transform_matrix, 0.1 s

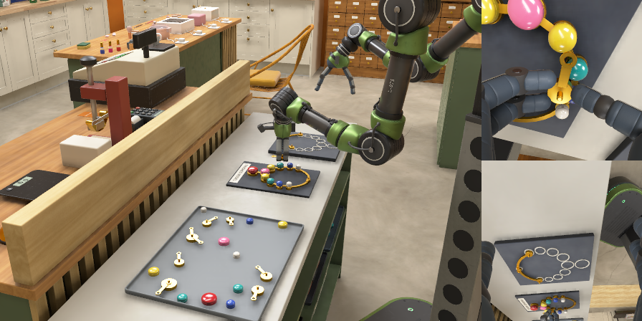R 700 -230 993, -14 22 -97, -84 -54 0, 126, tips 0 -75 146, 12 74 147, -12 74 147. L 499 246 877, -2 1 -100, 75 -66 -2, 14, tips 0 16 130, 12 -13 131, -12 -16 131. Base. Camera -712 1380 1608, 72 -57 -41, -62 -79 0
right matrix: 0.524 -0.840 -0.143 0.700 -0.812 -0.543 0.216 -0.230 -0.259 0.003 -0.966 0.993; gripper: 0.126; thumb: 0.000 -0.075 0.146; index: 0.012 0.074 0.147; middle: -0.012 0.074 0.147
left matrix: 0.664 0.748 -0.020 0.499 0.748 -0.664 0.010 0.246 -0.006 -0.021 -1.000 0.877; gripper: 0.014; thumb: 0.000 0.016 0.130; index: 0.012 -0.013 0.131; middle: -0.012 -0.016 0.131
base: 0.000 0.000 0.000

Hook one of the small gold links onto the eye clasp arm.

right matrix: 0.524 -0.840 -0.143 0.700 -0.812 -0.543 0.215 -0.230 -0.258 0.003 -0.966 0.993
left matrix: 0.670 0.742 -0.021 0.524 0.742 -0.670 0.009 0.203 -0.007 -0.022 -1.000 0.877; gripper: 0.000; thumb: 0.000 0.013 0.128; index: 0.012 -0.012 0.130; middle: -0.012 -0.011 0.128
base: 0.000 0.000 0.001
